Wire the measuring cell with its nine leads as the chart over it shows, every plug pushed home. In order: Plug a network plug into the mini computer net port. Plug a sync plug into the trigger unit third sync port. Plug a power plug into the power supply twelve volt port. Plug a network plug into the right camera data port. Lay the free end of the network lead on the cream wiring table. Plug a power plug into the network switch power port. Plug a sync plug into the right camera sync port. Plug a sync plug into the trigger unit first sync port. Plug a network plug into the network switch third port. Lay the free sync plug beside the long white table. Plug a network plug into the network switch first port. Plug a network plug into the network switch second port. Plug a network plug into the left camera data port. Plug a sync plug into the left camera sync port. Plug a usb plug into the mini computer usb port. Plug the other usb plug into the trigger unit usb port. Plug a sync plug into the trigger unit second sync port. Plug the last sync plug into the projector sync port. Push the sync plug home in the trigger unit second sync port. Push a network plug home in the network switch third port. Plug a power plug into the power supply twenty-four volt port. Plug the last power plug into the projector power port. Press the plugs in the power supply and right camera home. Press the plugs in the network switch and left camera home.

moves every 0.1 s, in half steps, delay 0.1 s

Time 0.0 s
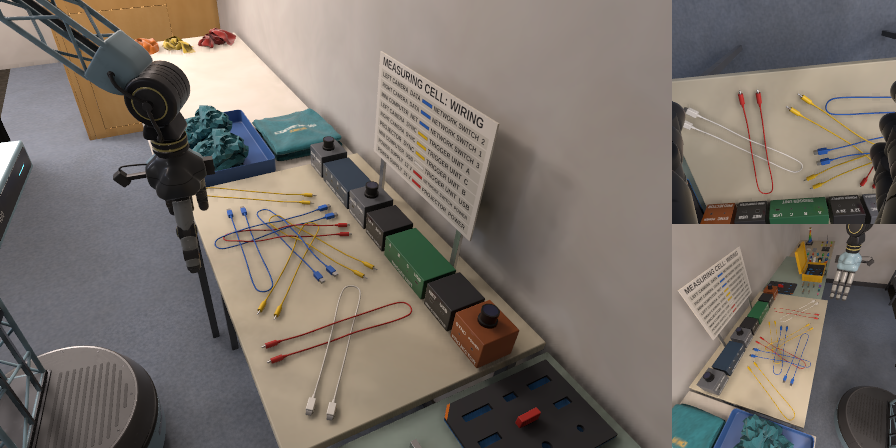C539 R432647425500600500472500596152t500408676i530590678m500590678r470590678e337511431

hold
Ri500503499r500503499
Ri500513494r500513494
Ri500520490r500520490
Ri500528482r500528482
Ri500522485r500522485
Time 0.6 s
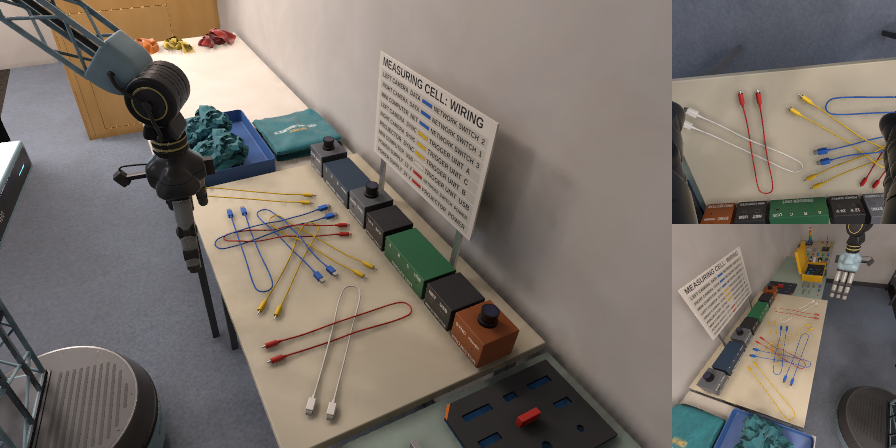C539 R432647425500600500472500596152t500408676i530605672m500590678r470605672e337511431

Ri500515489r500515489
Ri500508494r500508494
hold
hold
B500500497
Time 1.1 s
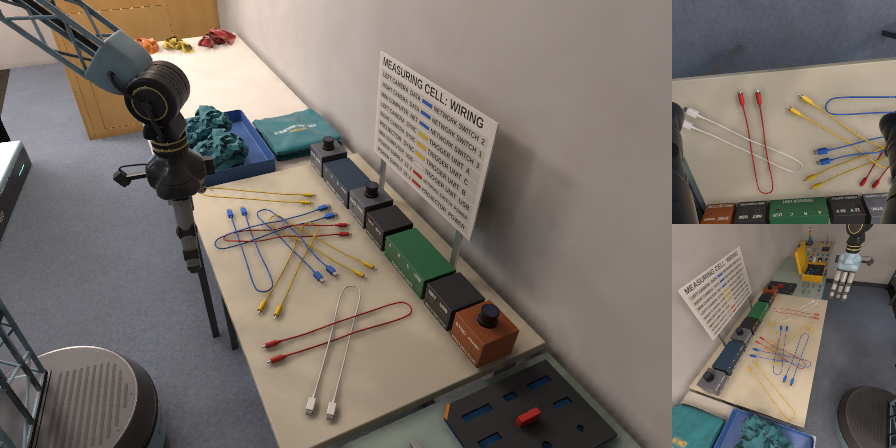C539 R432647425500600500472500596152t500407676i530624658m500590678r470624658e337511431

B500500490
B500500480
R499500497 B500500470
B500500460
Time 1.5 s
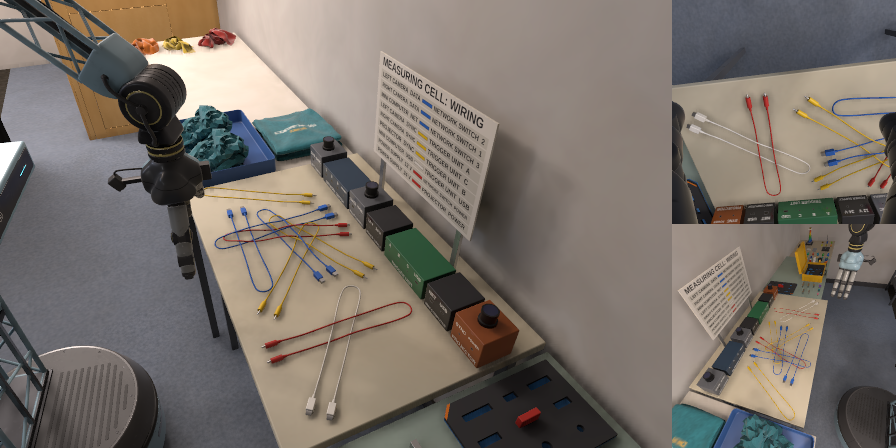C539 R431647420500600500475500597152t500407676i530624658m500590678r470624658e337511430

R499500497 B500500451
B500500443
R501500498 B500500436
R501500498 B500500430
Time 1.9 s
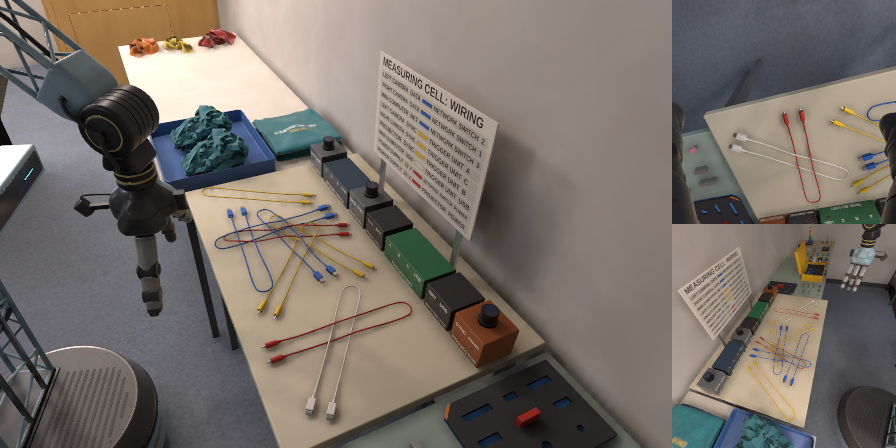C539 R424647397500600500490500599152t500407676i530624658m500590678r470624658e333511422

B500500425
B500500421
R498498499 B500500419
B500500419
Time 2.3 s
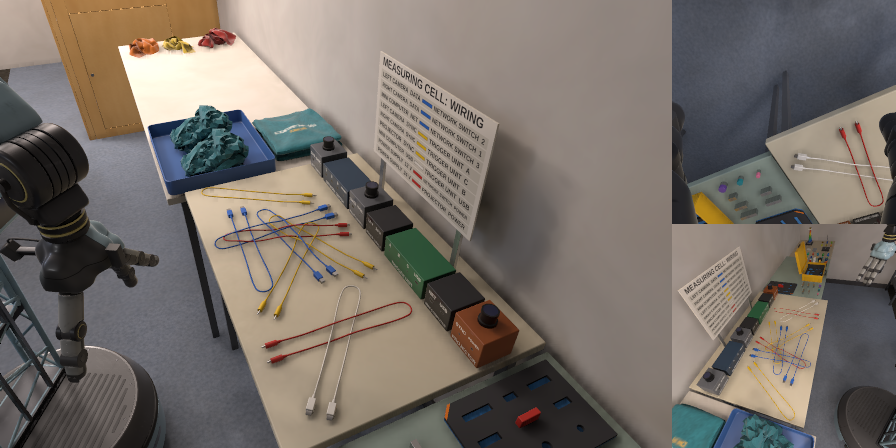C539 R409647366500600500511500599152t500407676i530624658m500590678r470624658e325511410

B500500419
B500500421
B500500425
B500500430
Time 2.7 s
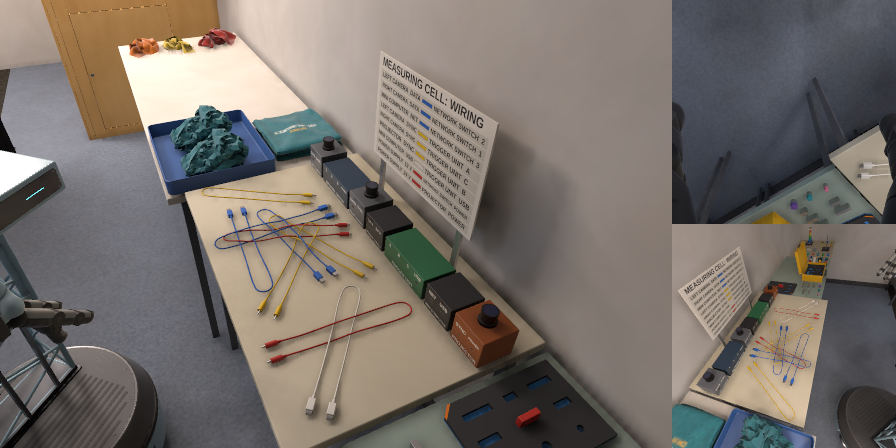C539 R386647338500600500533500594152t500407676i530624658m500590678r470624658e314511400

B500500435
B500500442
R502500501 B500500450
B500500459
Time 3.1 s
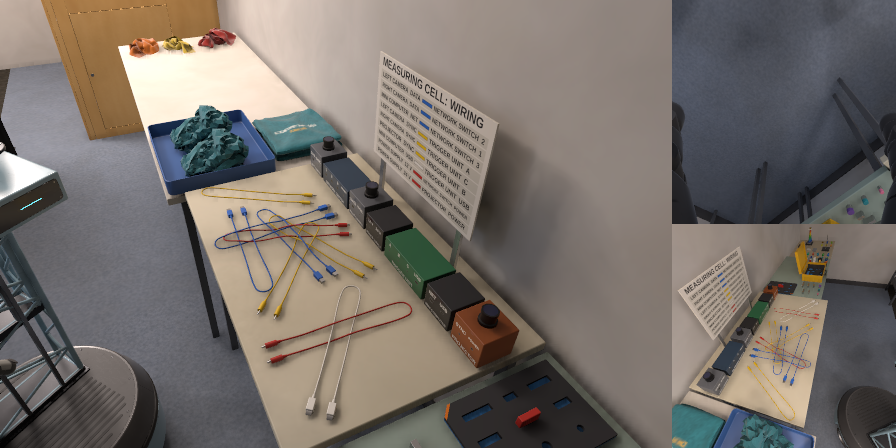C539 R364647320500600500549500587152t500407676i530624658m500590678r470624658e304511393

B500500469
R501500503 B500500479
B500500489
R503500503 B504500501
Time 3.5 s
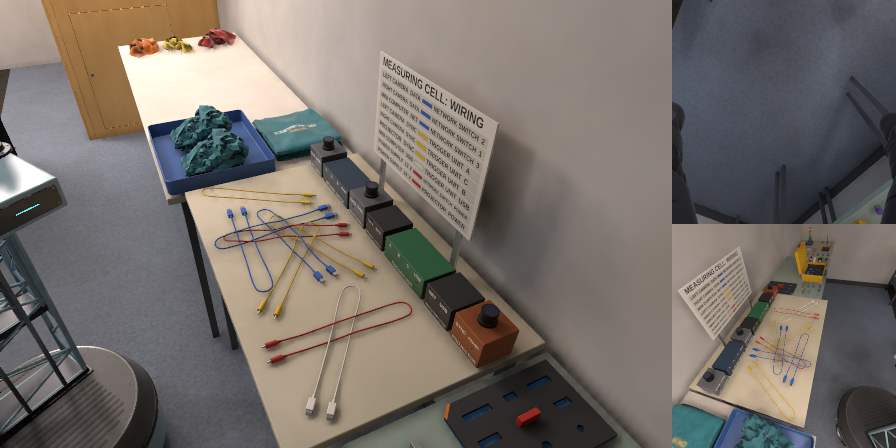C539 R353647314500600500556500583152t500407676i530624658m500590678r470624658e298511390

B512500513
B524501526
R506502500 B535501537
B546502547
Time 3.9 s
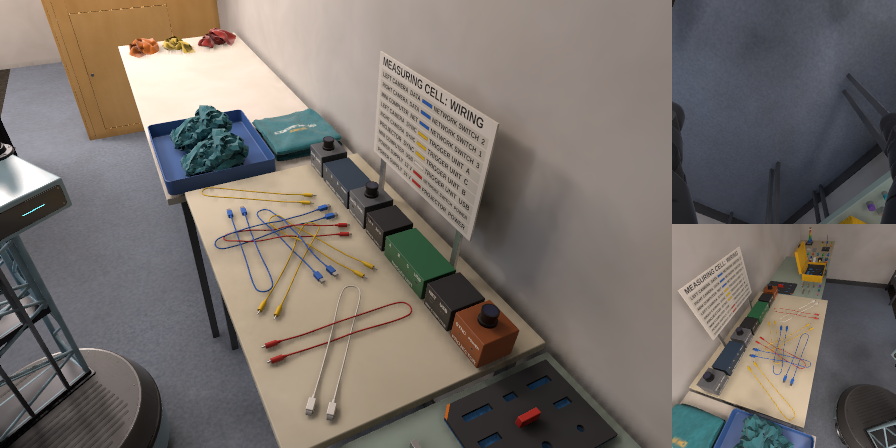C539 R365647314501600500552500585152t500407676i530624658m500590678r470624658e304511389

B555503556
B562504564
R504500501 B567504568
B570504571
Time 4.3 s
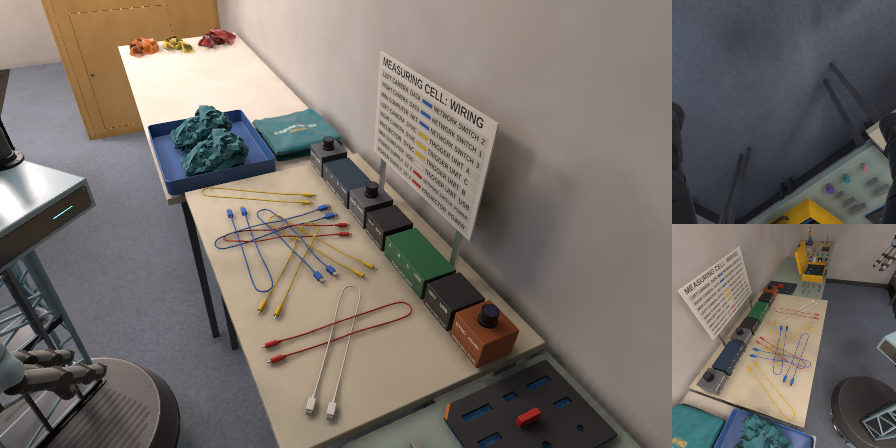C539 R407647320500600500538500593152t500407676i530624658m500590678r470624658e332511383

B571505572
B570505572
R501500503 B566504567
B560504561
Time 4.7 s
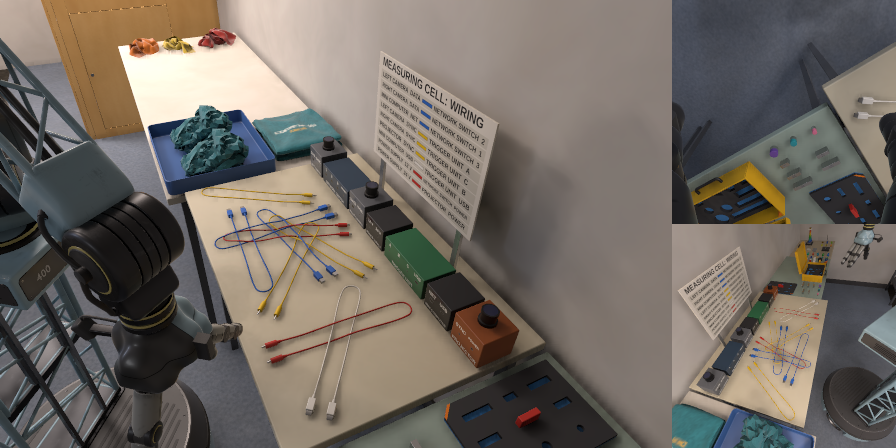C539 R456647336500600500518500598152t500407676i530624658m500590678r470624658e370511383

B553503554
B545502544
R496498499 B534501533
R495498496 B522501523
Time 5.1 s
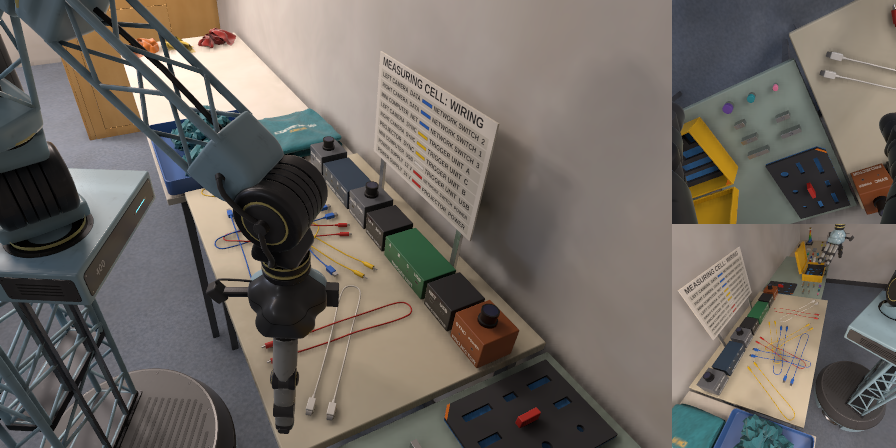C539 R489648353500600500504500600152t500407676i530624658m500590678r470624658e399511388

B510501512
R497498497 B503501512
B500501525
R501500503 B499501544
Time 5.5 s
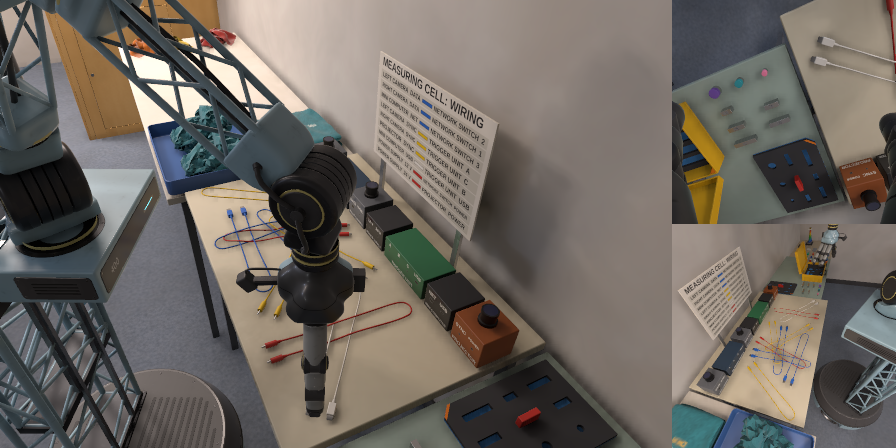C539 R496647358500600500499500600152t500407676i530624658m500590678r470624658e406511390

R502500507 B499501556
B500501561
B500501557
B499501547
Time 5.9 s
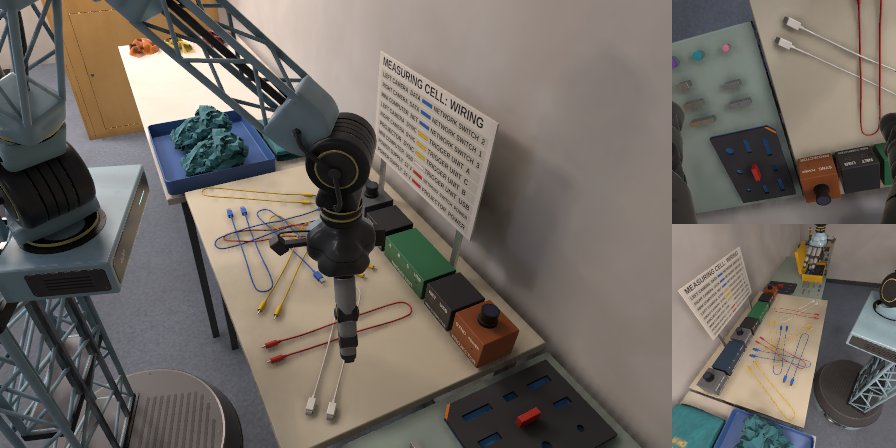C539 R505647382500600500484500599152t500407676i530624658m500590678r470624658e411511398

B499501530
hold
R499500496
hold
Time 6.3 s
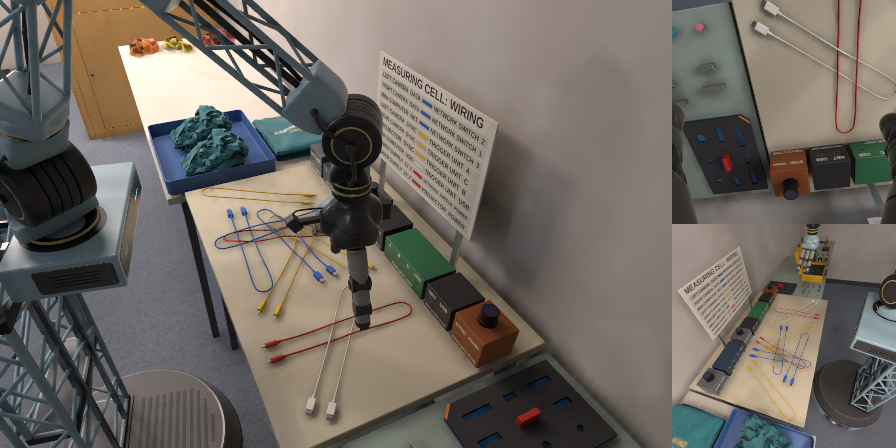C539 R508647393500600500477500597152t500407676i530624658m500590678r470624658e414511404

hold
hold
hold
R498510514500502500500t500503500m500498500 B500500500
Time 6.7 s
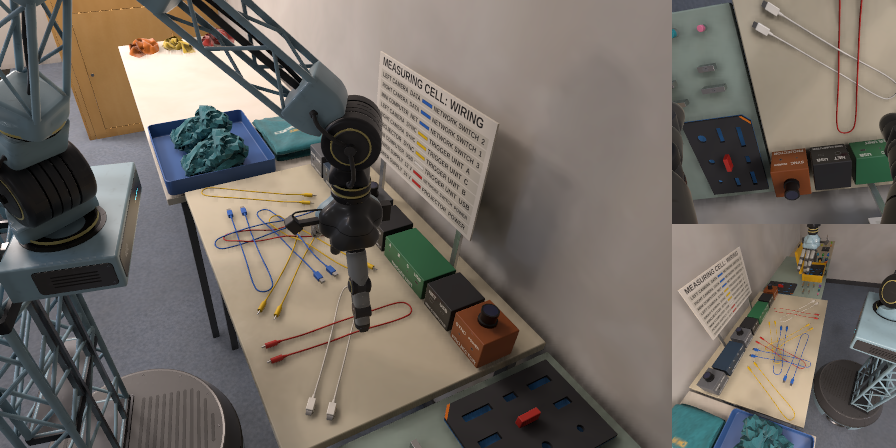C539 R507647393500600500477500597152t500407676i530624658m500590678r470624658e413511404

R496522534500504500500t500506500m500494500
R493540563500514500500t500509500m500491500
R493554584500524500500t500510500m500490500
R490564599500534500500t500510499m500490499
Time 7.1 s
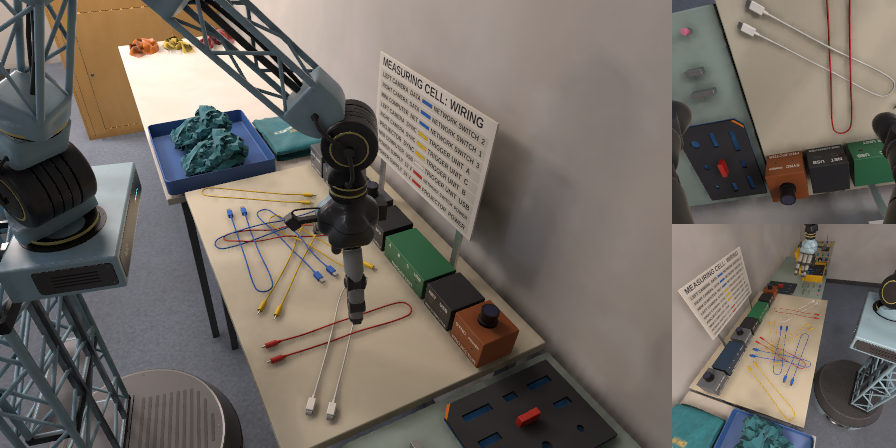C539 R506653401500600500484500599144t500415676i530624658m500582679r470624658e415512406

R489570608500540500500t500509499m500489499
R488572612500542500500t500507500m500489500
R488572612500542500500t500506500m500489500
R488570612501542498500t500506500m500489500
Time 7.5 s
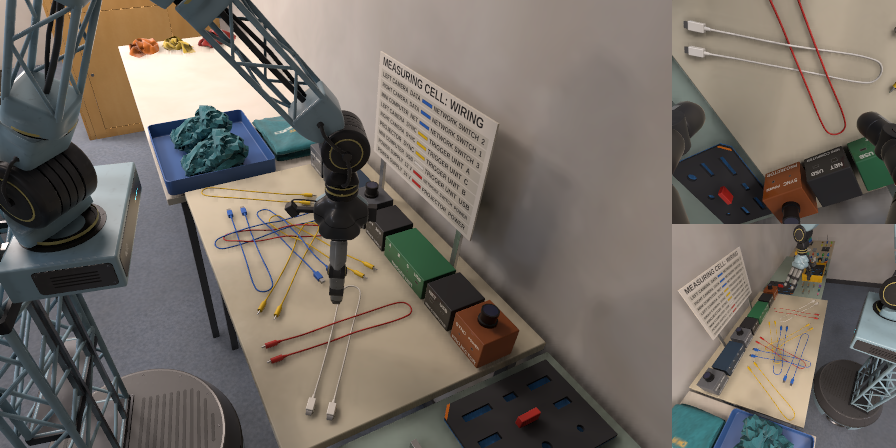C539 R504667423500600500512500599121t500425676i530624658m500569678r470624658e424514414

R486570611501542498500t500507500m500489500
R487568609501542498500t500508500m500489500
R487568607500542500500t500508500m500488500
R488568605500540500500t500509499m500488499
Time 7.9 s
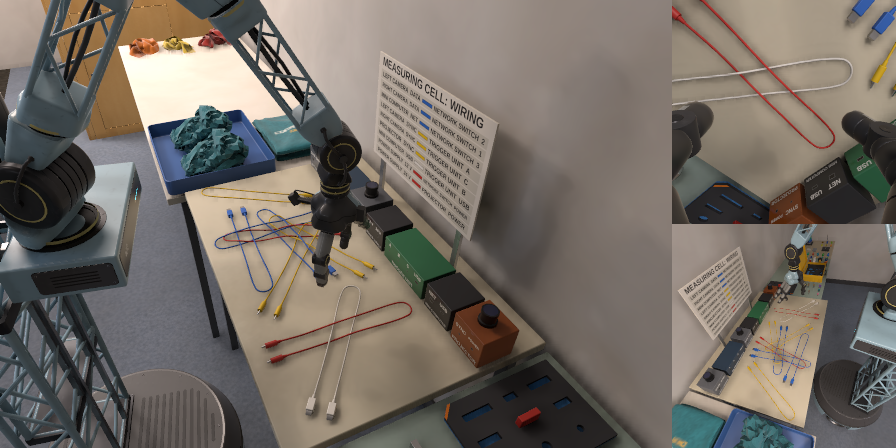C539 R501682445500600499541501591101t500432676i530624658m500556678r470624658e434519426

R490566606501540498500t500509500m500488494
R489570608501540498500t500509500m500488489
R490572610503538499500t500509500m500489485
R490574606502532501500t500510500m500490488
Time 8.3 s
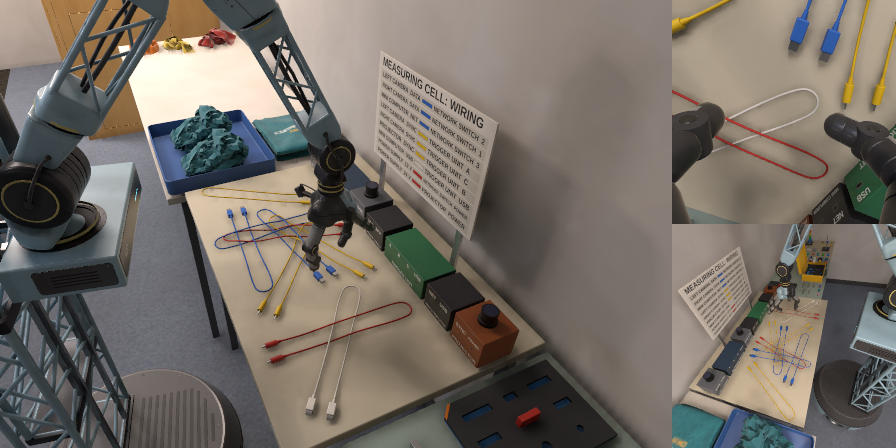C539 R499696467500600499566501575076t500441676i530624658m500540670r470624658e443526444

R491574596501524498500t500510499m500490493
R492572573501514498500t500510494m500491497
R493568550501506498500t500511489m500498499
R499556523t500511485m500497499
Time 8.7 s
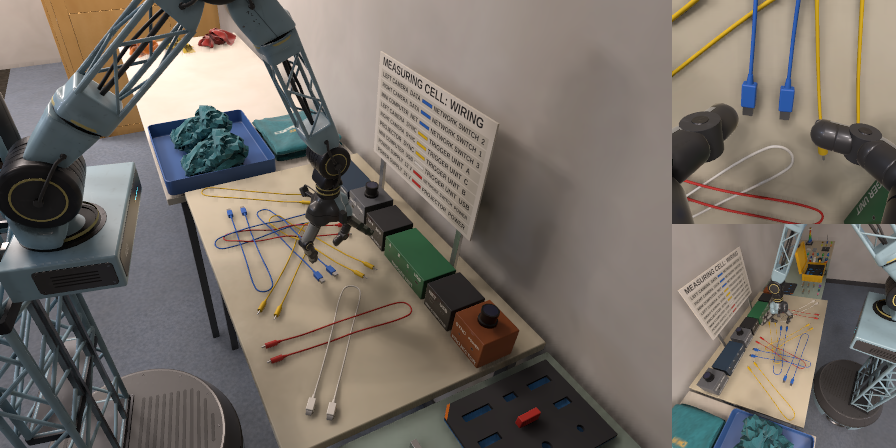C539 R497711485500600499577501564052t500453673i530624658m500529661r470624658e451537462

R500540508t500510486
R499520502t500510491
Rt500508496
R501500498t500503502m500498500
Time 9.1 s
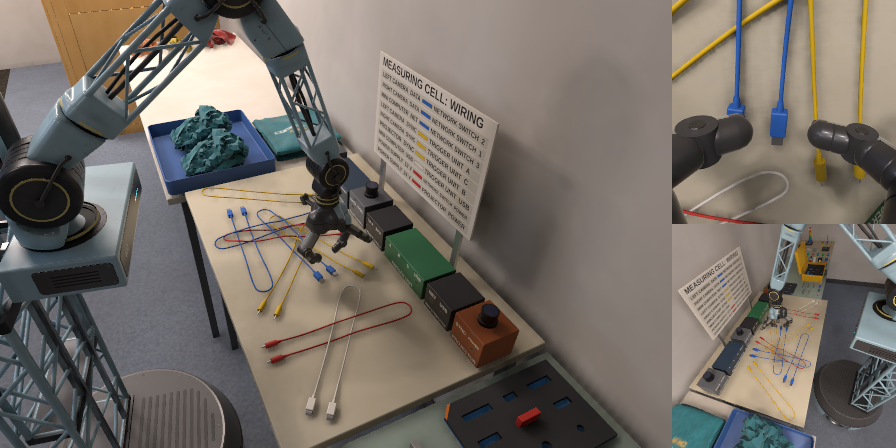C539 R497718487500600499577500564038t500466658i530624658m500527660r470624658e455543466

Rt500499504i500499501m500490497r500499501
Rt500495500i500501499m500498500r500501499
R498508499500504500500t500499499m500497501
R498516499500508500500t500504498m500497501
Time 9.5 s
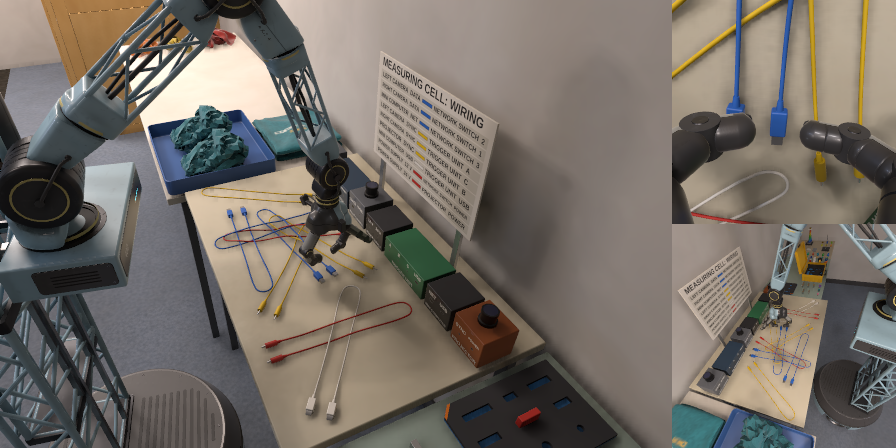C539 R497719487500600500577500564033t500466659i530623658m500522659r470623658e456543466

R498528499500514500500t500509499
R496532499500518500500t500511500m500495500
R497534497500516500500t500505500m500499500
R498528499500512500500t500502499i500501499m500496499r500501499
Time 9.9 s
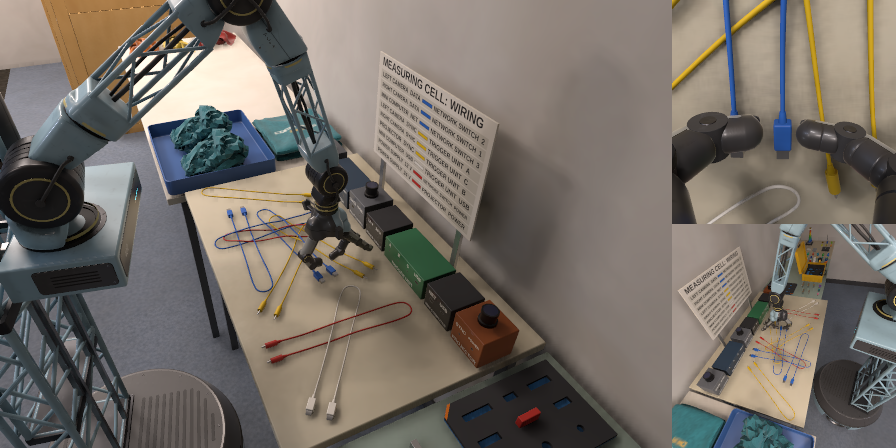C539 R497724487500600500583500556021t500474658i530623659m500519660r470623659e458547469

R498522499t500500499i500502498m500499500r500502498
R500514500t500503499
R500506500t500505500
Rt500502500
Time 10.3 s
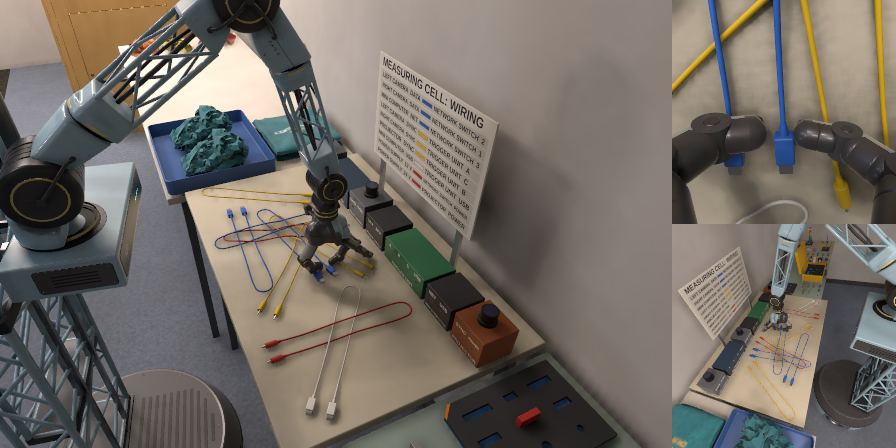C539 R496728487500600499585500552018t500476657i530622659m500517660r470622659e460550470

Rt500502499i500501499m500495498r500501499
Rt500503498i500497502m500492496r500497502
Rt500506497i500493505m500488494r500493505
Rt500506498i500492506m500490496r500492506
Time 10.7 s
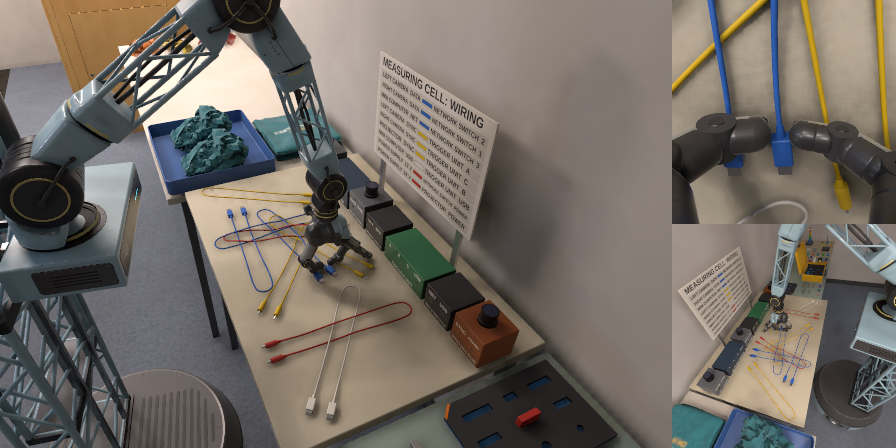C539 R496728487500600499585500552010t500479656i530619662m500512657r470619662e460551470

Ri500494505m500494499r500494504
Rt500504499i500496503m500496500r500496503
Rt500505499i500497502m500496500r500497502
Rt500505499i500496502m500495499
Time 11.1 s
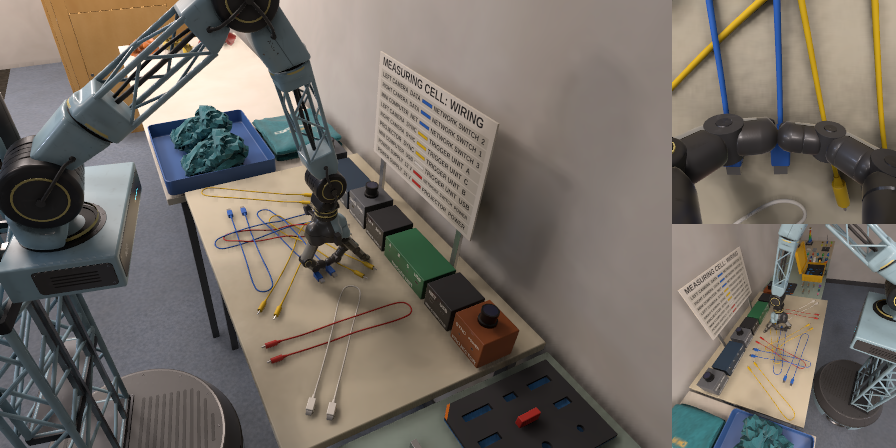C539 R497728487501600500585499552000t500484655i530612668m500505655r470611668e460550470

Rt500506499m500495499
R497500497i500494504m500494498r500498502
R497496497t500506498i500492505
R498488499t500506498i500492505m500493497
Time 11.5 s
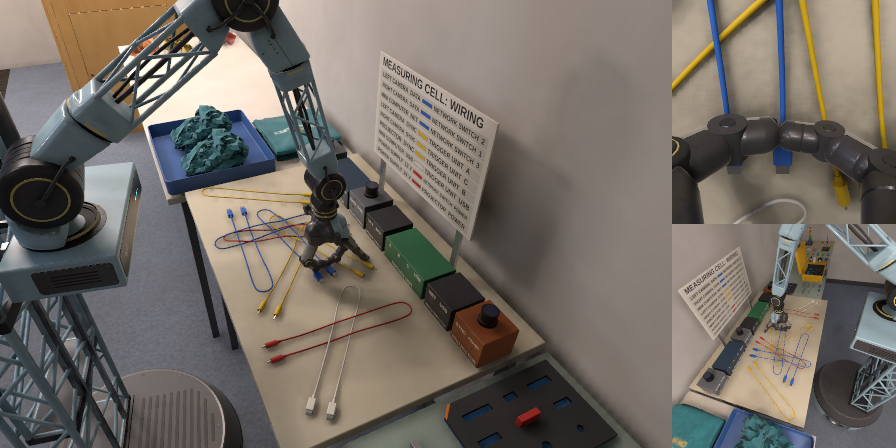C539 R497728487501600500585499552000t500486656i530610669m500505657r470610669e460550470

R500480500i500494503
R500472500i500495502m500492497r500497502
R500504500500500500500t500506497i500496502r500497502
Ri500495502
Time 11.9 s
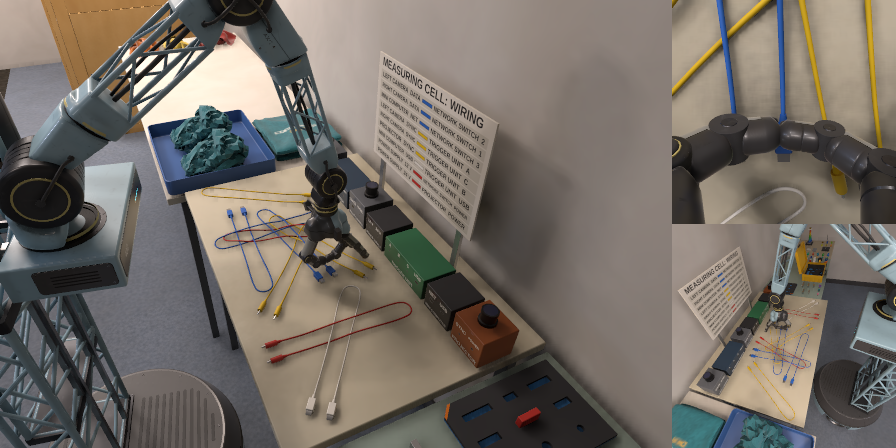C539 R496724487501600500585500552000t500486657i530602673m500505658r470607671e458547469

Rt500507497i500494503m500491496r500499500
Ri500495502
Ri500496502r500499500
Rm500491495r500496502
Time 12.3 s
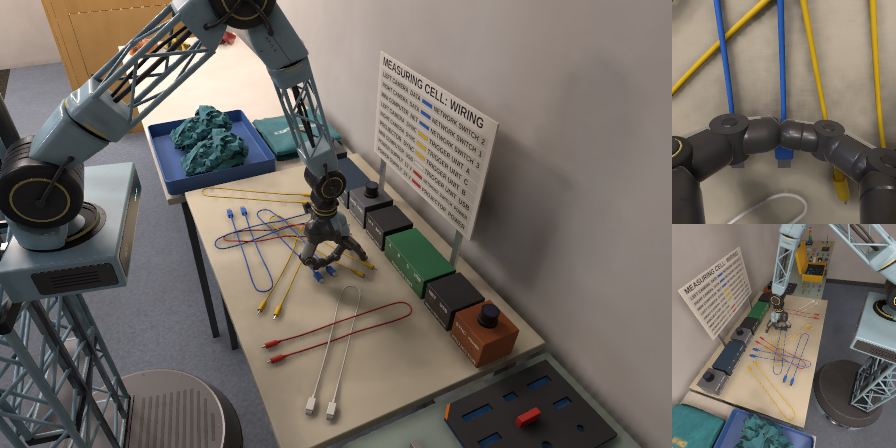C539 R496726487501600500585499552000t500487657i530597675m500505658r470605672e459549469

Rr500495503
Rt500507496r500495503
Rr500496502
Rr500498501
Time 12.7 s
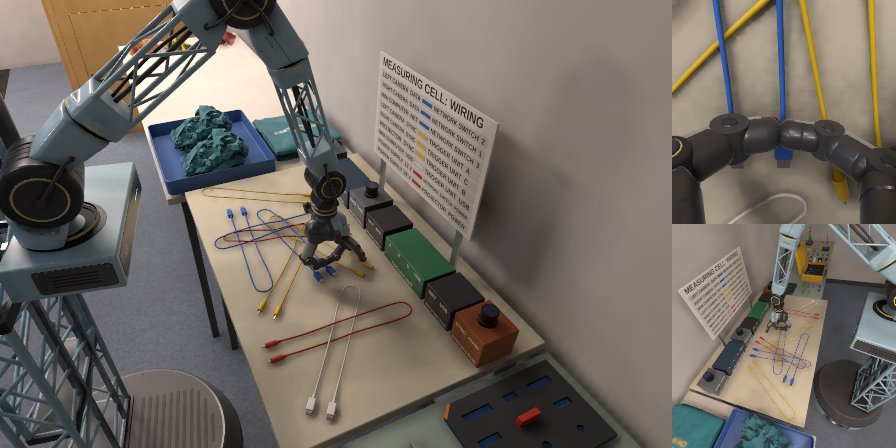C539 R496726487501600500585499552000t500487658i530597675m500505658r470600674e459549469

hold
Rr500498500
hold
Rr500498501
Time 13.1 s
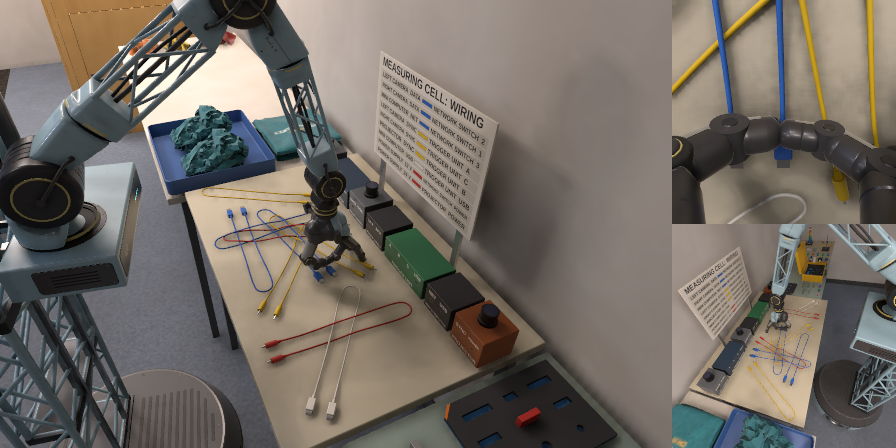C539 R496726487501600500585499552000t500487658i530597675m500505658r470599675e459549469

Rr500496502
hold
hold
Rr500497501
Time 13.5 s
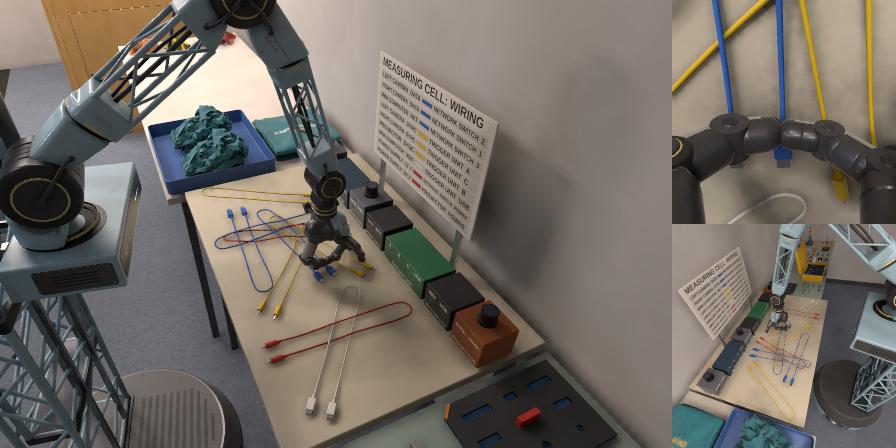C539 R496726487501600500585499552000t500487658i530597676m500505658r470597675e459548469

hold
hold
hold
hold
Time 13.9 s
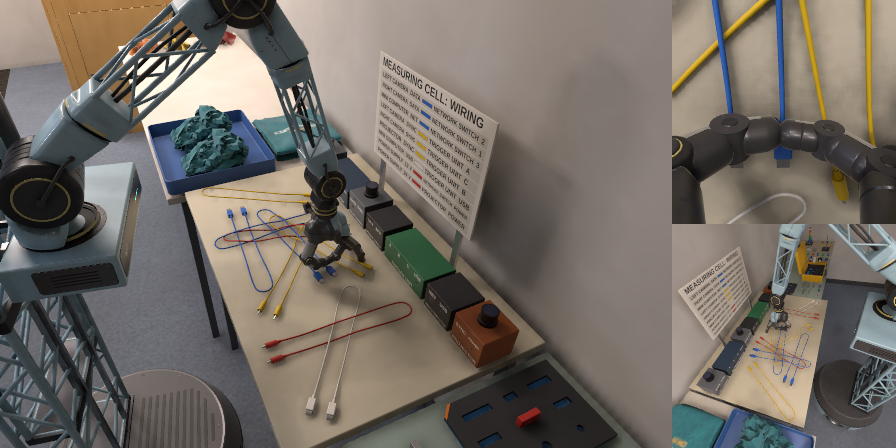C539 R496726487501600500585499552000t500487658i530596676m500505658r470596675e459548469

Rt500504497i500504498m500495496r500504498
Rt500497500i500512494m500505500r500514493
Rt500491500i500524485m500514501r500518489
R500500500t500490501i500516490m500515502r500522485
Ri500514490
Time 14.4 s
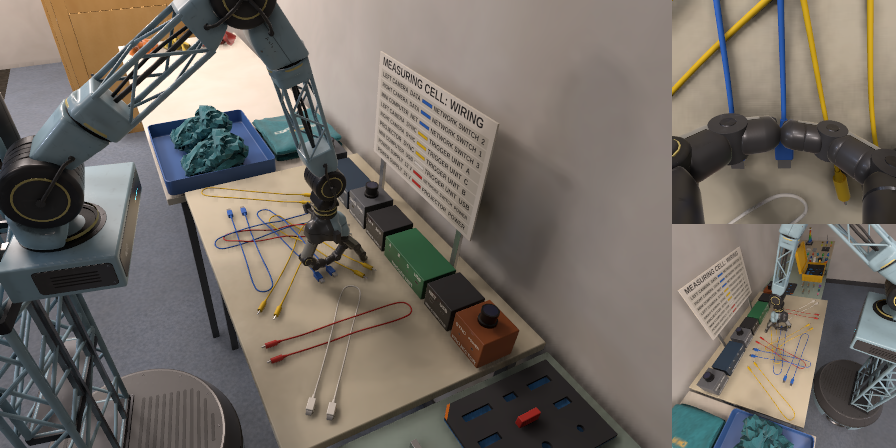C539 R496726487501600500585499552001t500484657i530608670m500509658r470607670e459549470

Rt500496500i500510492r500511492
Rr500506495
hold
hold
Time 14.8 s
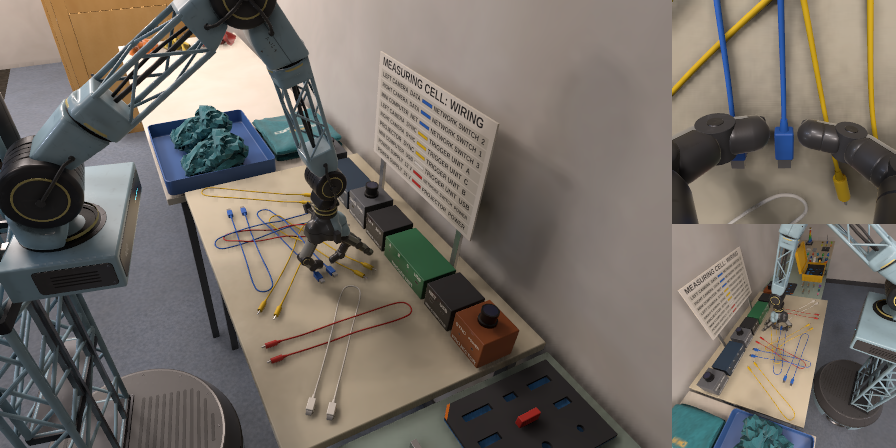C539 R496726487501600500585500552020t500477658i530623659m500520660r470624657e459549470

hold
Rr500503497
Rr500503497
hold
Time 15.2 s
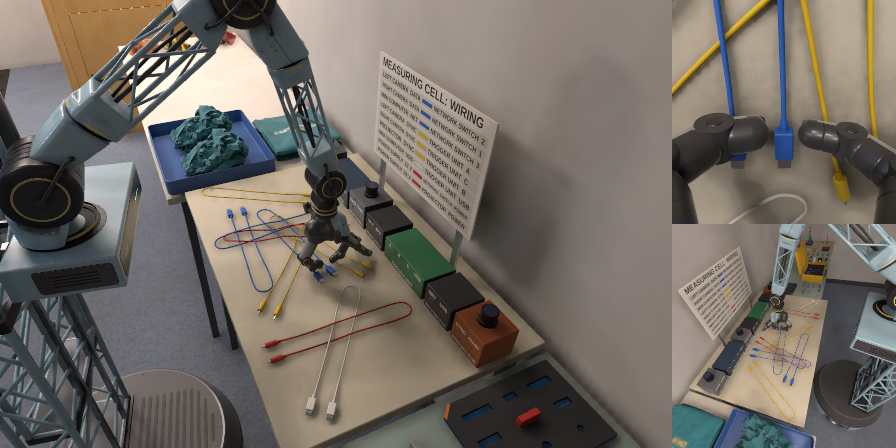C539 R496726487501600500585500552020t500477658i530623658m500521660r470620661e459549470

Rr500503497
Rt500501500m500499500r500505495
R500504500500506500500
R501510498500512500500t500503499i500500499m500496498r500505496
R501514498500514500500t500502500i500501499m500498500r500506495
R501514498500514500500t500501500m500498499
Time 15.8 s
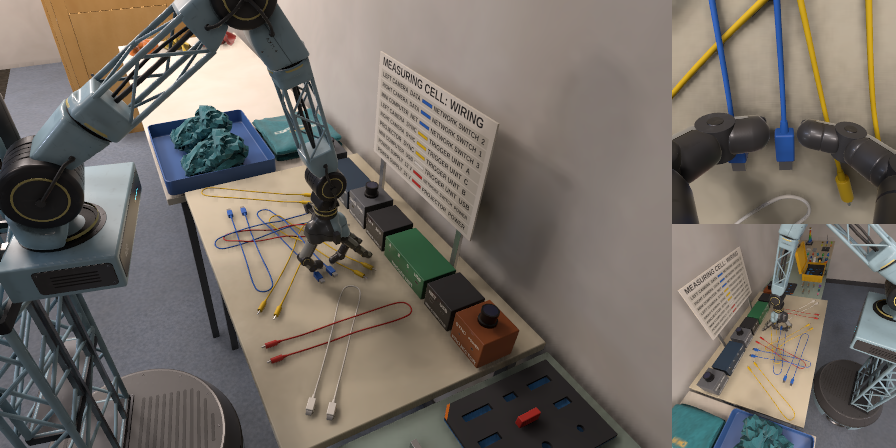C539 R496727486500600500587500549018t500478657i530623658m500519660r470619662e459549470

R501508498500510500500t500503499i500500499m500495498r500501499
Rt500501501i500503497m500499501r500502498
Rt500501500m500498500r500500499
R500502500t500504499i500501499m500495499r500497503
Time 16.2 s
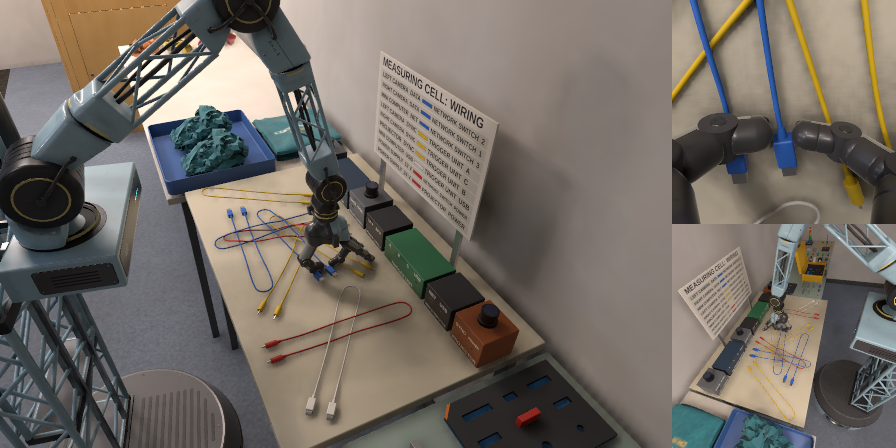C539 R496729486500600500590500543012t500480657i530619662m500515658r470623659e460551471

Rt500506498i500496503m500491496r500493506
Rt500507497i500493505m500490495r500492506
Rt500506497i500493506m500492496r500491507
Rt500505498i500493505m500494498r500492506
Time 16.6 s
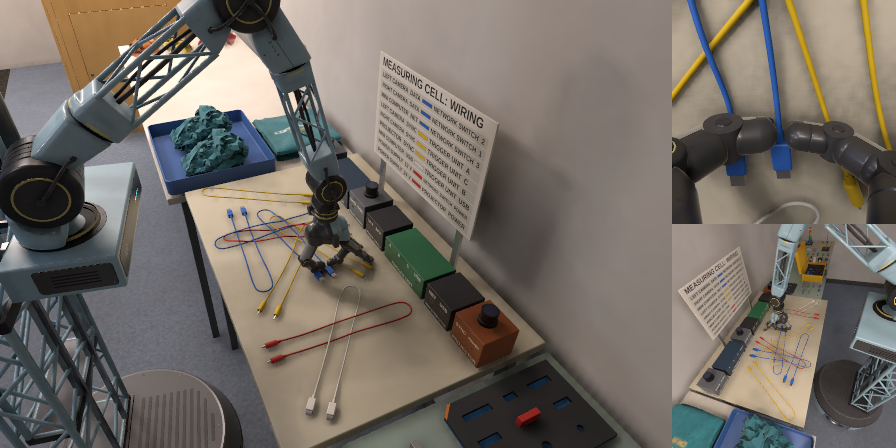C539 R497729487501600500590499543002t500484656i530616664m500509656r470617664e460551471

R497500497t500505499
R496496499i500495504m500494498r500495503
R496488499t500505499i500493505m500493497
R498480499t500506498i500493504m500492496r500497502
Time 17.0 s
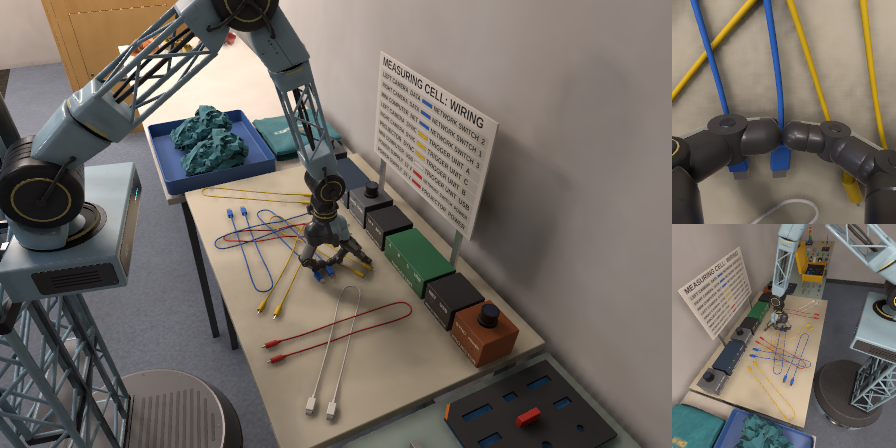C539 R497728486502600500590498543000t500486656i530612668m500509658r470611668e459550471

R501474498i500497502
R500470500m500491496
R500478500i500497501
Rt500506498i500498501r500503498
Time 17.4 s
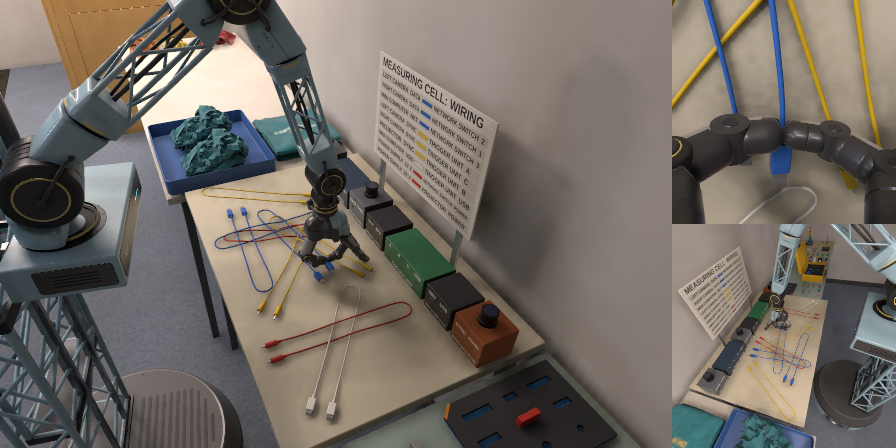C539 R496723486501600500590499543000t500487656i530607671m500509658r470605672e457546470

hold
Ri500496502m500490495
hold
hold
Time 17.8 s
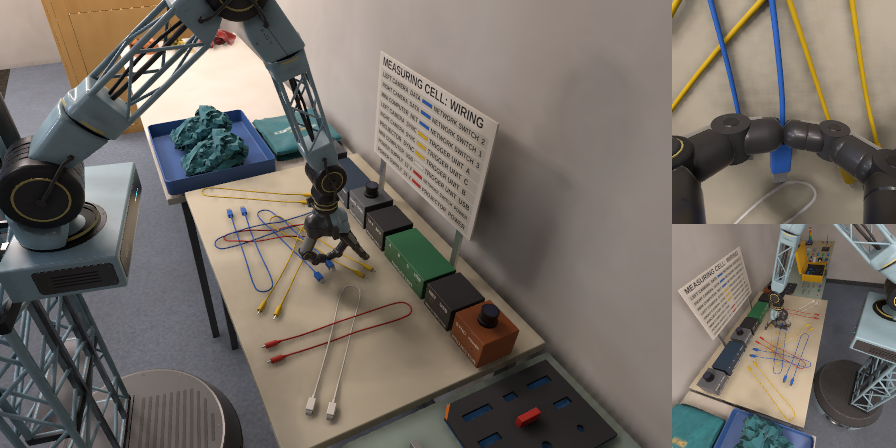C539 R496722486500600500590500543000t500488657i530604672m500509659r470605672e456546470

Rt500507496i500497501
hold
Ri500497501m500489494
Ri500496502
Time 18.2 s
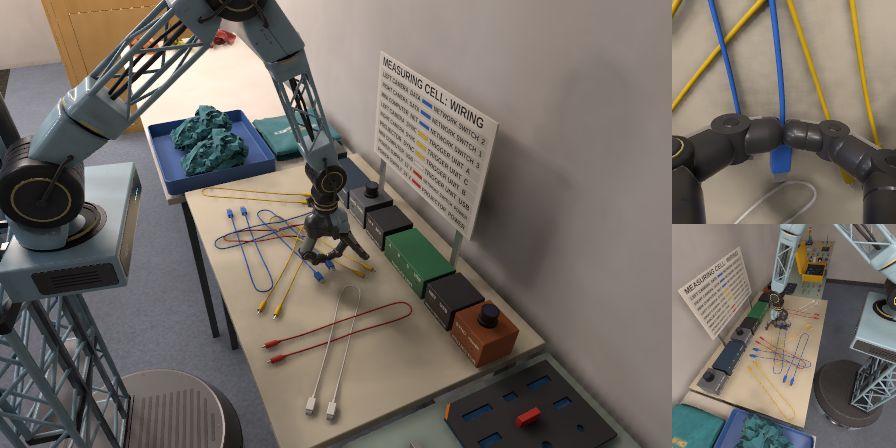C539 R496722486500600500590500543000t500488658i530598675m500508660r470605672e456546470

hold
R500498500
R500488500500498500500
R501474498500494500500
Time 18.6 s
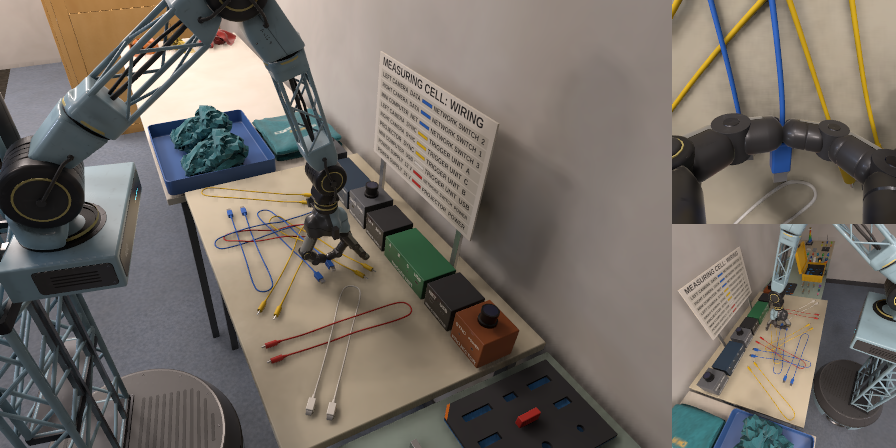C539 R496722486500600500590500543000t500488658i530595676m500508660r470605672e456546470

R508452488503480499500
R521438473505464497500
R535446455507450498500e495466417
R546468441507444498500e509486417
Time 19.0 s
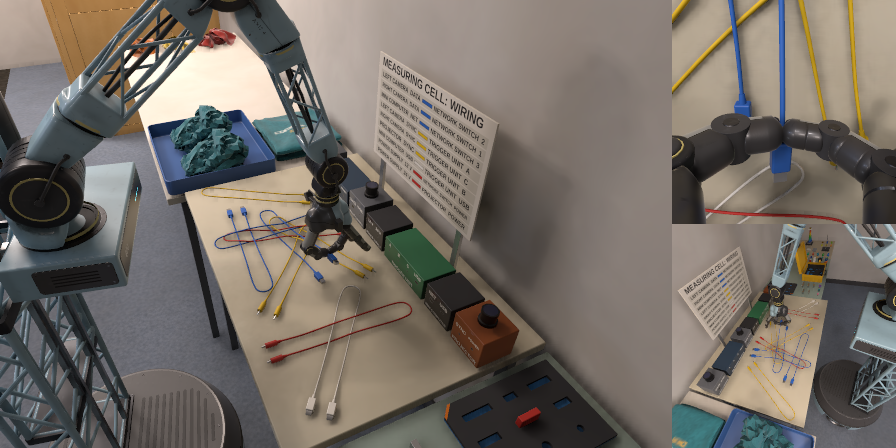C539 R498714484501600501584498555000t500488658i530595677m500508660r470605672e453539463

R552486435507442498500e521500419
R553494431507444498500e525508420
R552496428509444499500e525514420
R553500433508444500500
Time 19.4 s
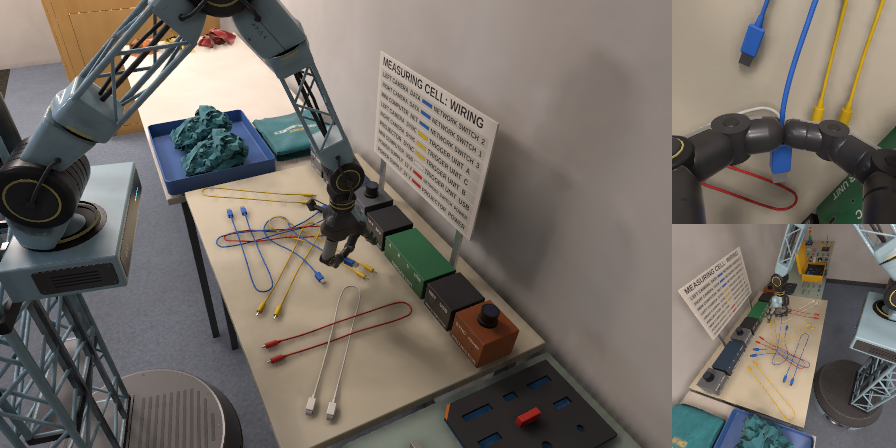C539 R508709472502600507556494583000t500488658i530595677m500508660r470605672e456538447

R551500437508444500500
R553502433508442500500
R557502426508440502500
R564502424510436503500
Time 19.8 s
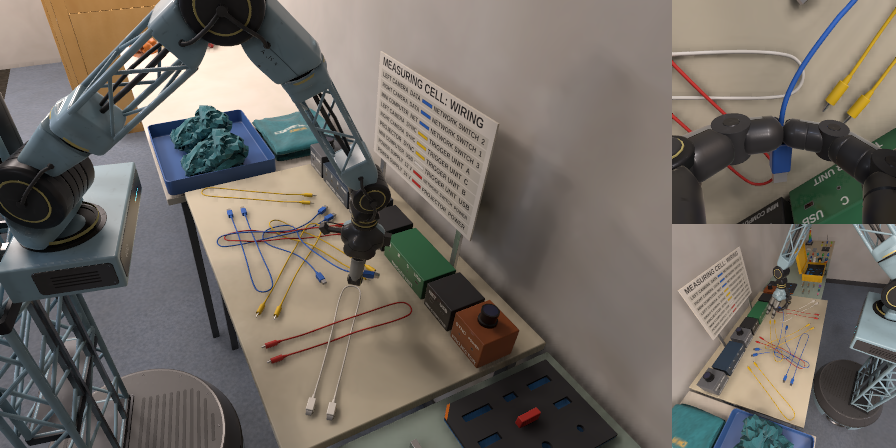C539 R519709458497599512518489598000t500488658i530595677m500508660r470605672e462543428

R568506423509434505500
R569512427507438504500
R572526443505448504500
R568538463503464503500
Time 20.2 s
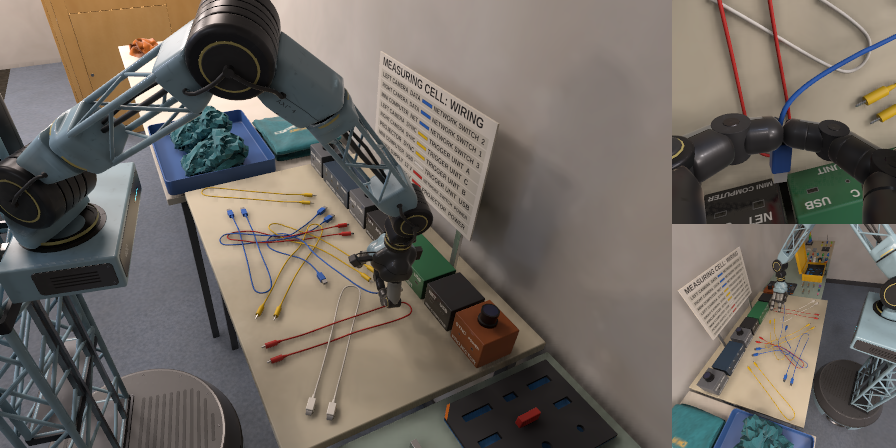C539 R532710443488598514474483595000t500488658i530595677m500508660r470605672e468555408

R557546486502480501500
R541540502500490500500
R527528508
R515518507
